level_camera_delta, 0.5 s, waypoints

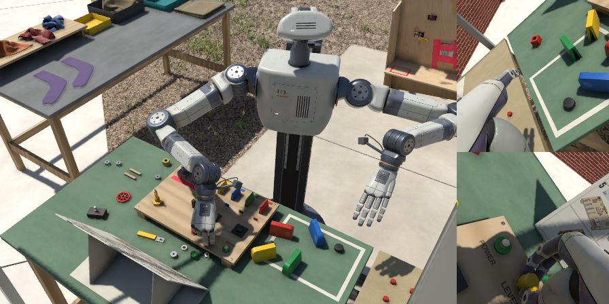R -91 1112 859, -2 100 1, -8 1 -100, 14, tips 15 32 124, 24 62 125, 5 61 125, -10 43 56, -22 42 51. L 423 1006 895, 0 100 0, 58 0 82, 96, tips 17 31 114, 27 -143 97, 4 -154 102, -18 -145 97, -38 -123 85. Base. Camera 2013, -2 65 76, 100 3 0

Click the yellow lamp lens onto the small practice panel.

R500500500501500499508t500495500i500505500m500504501r500500500l500500500 L501500499t500501499i500500500l500499499 B500500500
